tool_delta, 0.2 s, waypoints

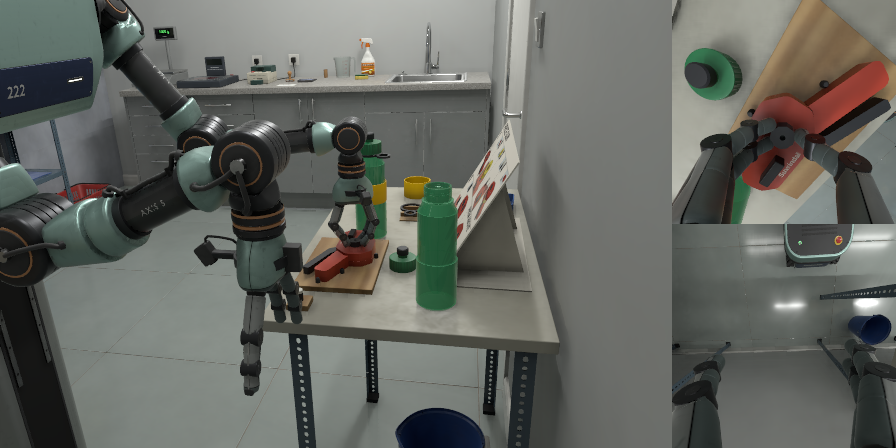R -98 373 580, 0 100 0, 20 0 98, 126, tips 0 -75 146, 12 74 147, -12 74 147. L 18 473 1145, 0 100 0, -95 0 -30, 19, tips 0 19 146, 12 -17 147, -12 -18 147. Base. Camera 536, -2 36 93, 100 5 0

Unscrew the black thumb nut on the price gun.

R500500500 L499500500500500485485t500492497i500504499m500506498
